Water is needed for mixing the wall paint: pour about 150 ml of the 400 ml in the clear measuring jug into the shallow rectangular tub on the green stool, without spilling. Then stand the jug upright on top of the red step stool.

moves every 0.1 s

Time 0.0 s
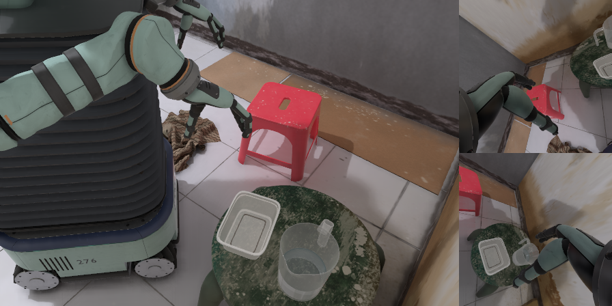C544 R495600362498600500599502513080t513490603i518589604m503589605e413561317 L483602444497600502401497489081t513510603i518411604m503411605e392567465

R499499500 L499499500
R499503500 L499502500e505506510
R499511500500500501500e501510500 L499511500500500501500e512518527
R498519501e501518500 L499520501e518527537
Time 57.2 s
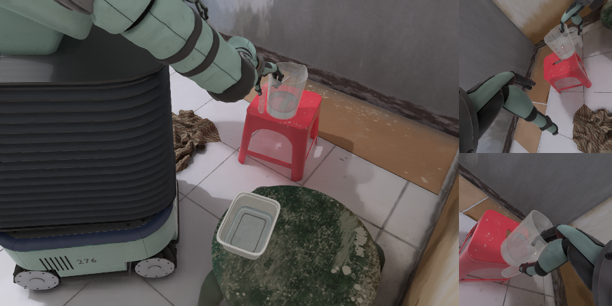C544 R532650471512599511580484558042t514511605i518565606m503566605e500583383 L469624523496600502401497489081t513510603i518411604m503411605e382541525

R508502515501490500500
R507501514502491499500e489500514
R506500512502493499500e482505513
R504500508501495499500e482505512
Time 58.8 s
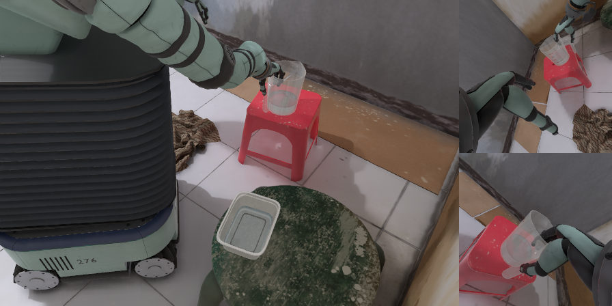C544 R535655479512598514569482570042t513511604i518565605m503566606e491584393 L469624523496600502401497489081t513510603i518411604m503411605e382541525

R498501500501500498500e499497507
R498501499501500498500e499498505
R499500499e500497505
R499499499e500498504
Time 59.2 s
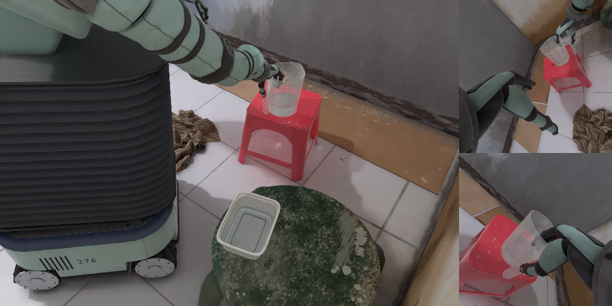C544 R535657479513598514569481570042t513511604i517565605m503566605e491582395 L469624523496600502401497489081t513510603i518411604m503411605e382541525

Re500499503
hold
hold
hold
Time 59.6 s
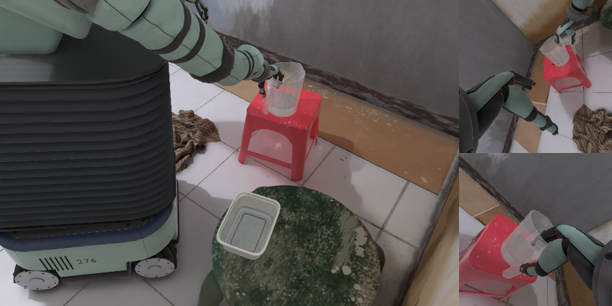C544 R535657479513598514569481570042t512511604i517565605m503566605e491582396 L469624523496600501401497489081t513510603i518411604m503411605e382541525

hold
hold
hold
hold
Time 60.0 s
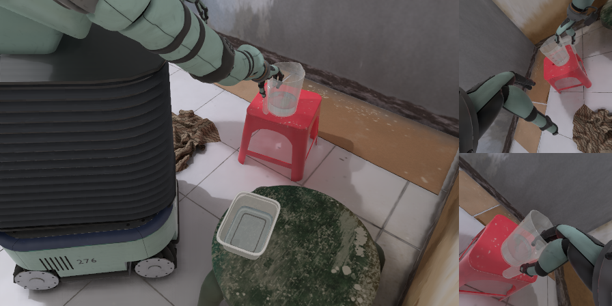C544 R535657479513598514569481570042t513511604i517565605m503566605e491582396 L469624523496600501401497489081t513510603i518411604m503411605e382541525

hold
hold
hold
hold
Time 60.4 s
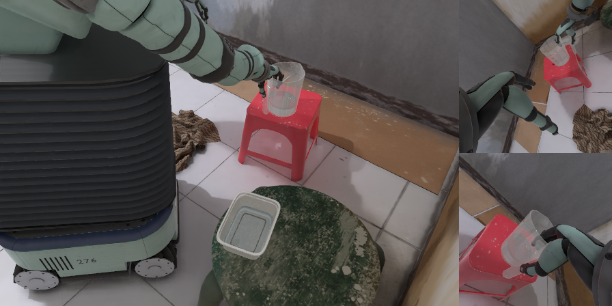C544 R535657479513598514569481570042t512511604i517565605m503566605e491582396 L469624523496600502401497489081t513510603i518411604m503411605e382541525

hold
hold
hold
hold
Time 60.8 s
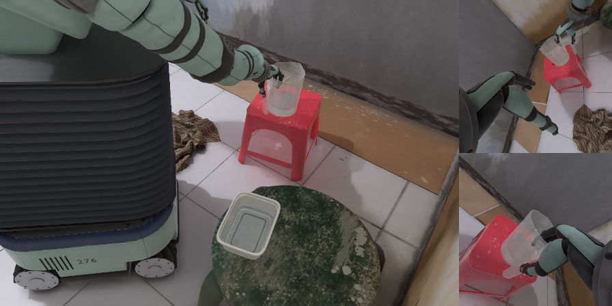C544 R535657479513598514569481570042t513511604i517565605m503566605e491582396 L469624523496600502401497489081t513510603i518411604m503411605e382541525

hold
hold
hold
hold
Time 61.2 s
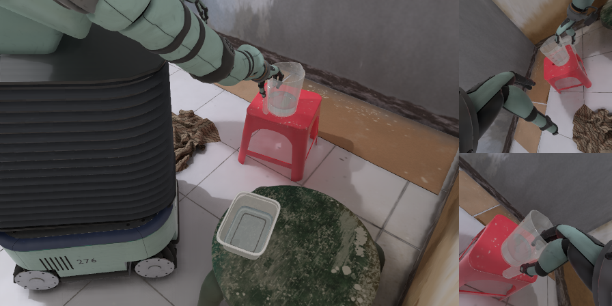C544 R535657479513598514569481570042t513511604i517565605m503566605e491582396 L469624523496600502401497489081t513510603i518411604m503411605e382541525

hold
hold
hold
hold
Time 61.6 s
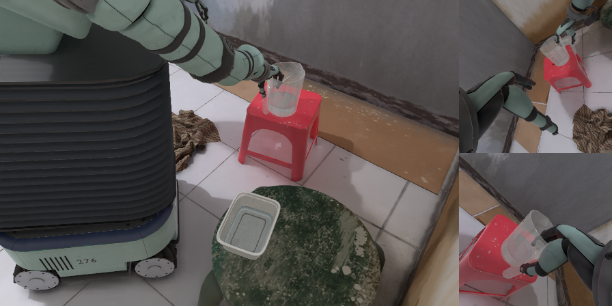C544 R535657479513598514569481570042t513511604i517565605m503566605e491582396 L469624523496600502401497489081t513510603i518411604m503411605e382541525

hold
R500498499500500500500t502523496i500485497m500490498
Rt501510499i500494499m500496499
Rt500499500i500501500m500501500
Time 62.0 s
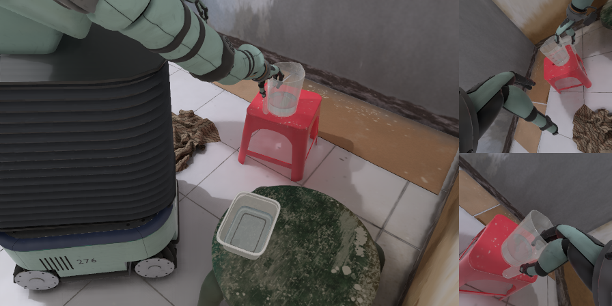C544 R535657479513598513569481570043t513510605i517565605m503566606e491581396 L469624523496600502401497489081t513510603i518411604m503411605e382541525

Rt500499500
Rt500499500i500502500m500502500
Rt500498500i500502500m500502500
Rt500496500i500505500m500504500
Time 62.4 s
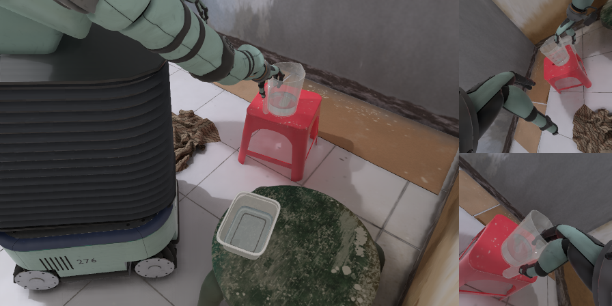C544 R535657479513598514569481570047t513508604i517568606m503569606e491582396 L469624523496600502401497489081t513510603i518411604m503411605e382541525

R499498499t500492500i500510500m500509500
Rt500490500i500512500m500511500
Rt500493500i500508500
hold
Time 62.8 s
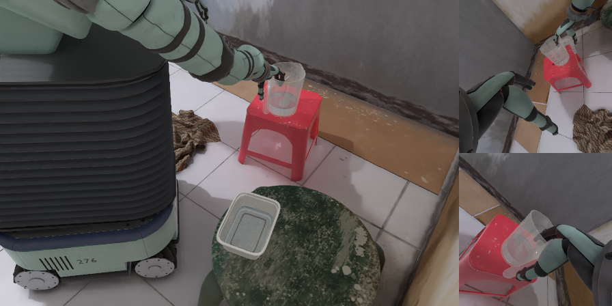C544 R535657479513598514569481570068t513498605i518580606m503580606e491582396 L469624523496600502401497489081t513510603i518411604m503411605e382541525

hold
hold
hold
Rt500501500
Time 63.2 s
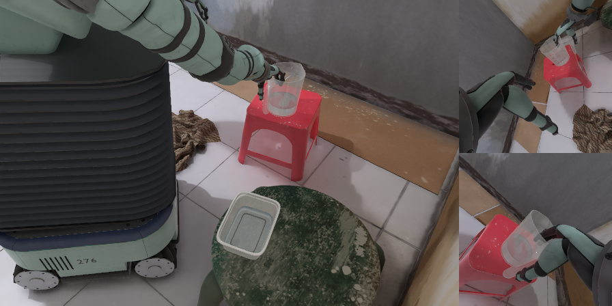C544 R535657479513598514569481570069t513498605i518580606m503580606e491582396 L469624523496600502401497489081t513510603i518411604m503411605e382541525

R500494499
R500490499
R499485499e513500490
R499481499e515500488
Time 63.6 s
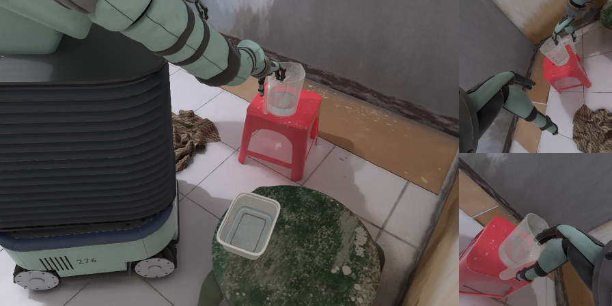C544 R535654479513598514569481570068t513499605i518580606m503580606e494582393 L469624523496600501401497489081t513510603i518411604m503411605e382541525

R498477498e511502487
R498472498e508503486
R495470495e508504484
R492471491e508505481
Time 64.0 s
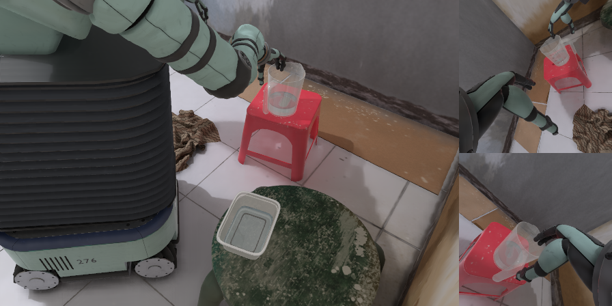C544 R534643478513598514569481570068t513499605i518580606m503580606e499583386 L469624523496600501401497489081t513510603i518411604m503411605e382541525

R487472486e508505478
R482475481
R479479478
R477483476
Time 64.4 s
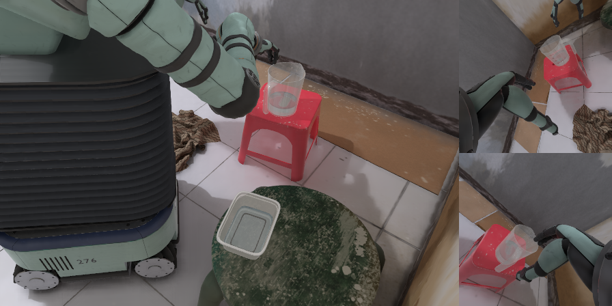C544 R526632469514598514569480570068t513499605i517580606m503580606e502586374 L469624523496600501401497489081t513510603i518411604m503411605e382541525

R478488477
R481492480
R485495485
R491497491
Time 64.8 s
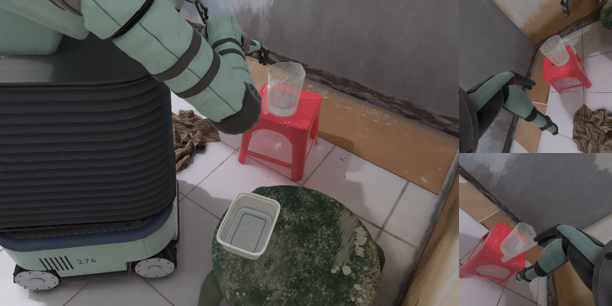C544 R518629462513598514569481570068t513499605i517580606m503580606e502587366 L469624523496600501401497489081t513510603i518411604m503411605e382541525

R495498496
hold
hold
hold
